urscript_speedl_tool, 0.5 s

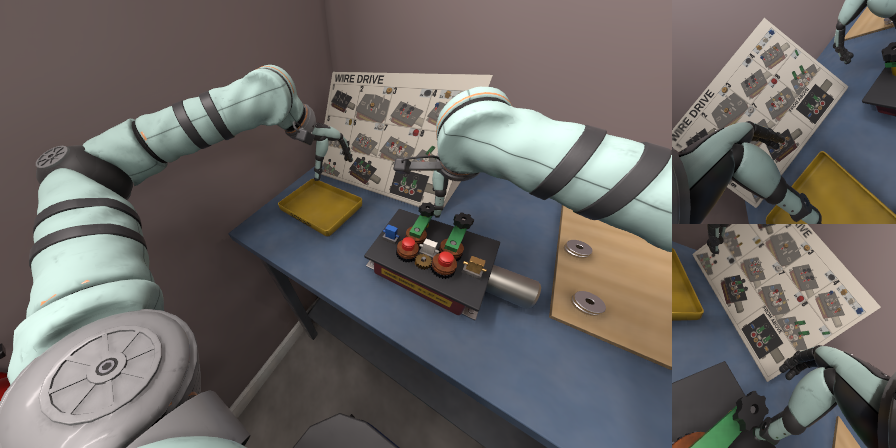R 164 303 352, -1 100 1, 37 0 93, 65, tips 11 -2 104, 20 76 105, 6 75 105. L -43 271 463, 0 100 0, -73 0 -69, 81, tips 13 10 103, 20 -89 104, 5 -90 105. Base. Camera 414, -10 70 71, 99 13 0

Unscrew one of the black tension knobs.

speedl(in_tool([0.052, 0.019, 0.000, 0.00, 0.00, 0.00]), a=5) # right
rq_move(74) # right
set_thumb([0.006, 0.006, 0.000]) # right
set_index([0.000, 0.000, 0.000]) # right
set_middle([0.000, 0.000, 0.000]) # right
speedl(in_tool([-0.001, 0.000, 0.001, 0.00, 0.00, 0.00]), a=5) # left
rq_move(0) # left
set_thumb([0.000, 0.000, 0.000]) # left
set_index([0.000, 0.000, 0.000]) # left
set_middle([0.000, 0.000, 0.000]) # left
set_base([0.000, 0.000, 0.000])
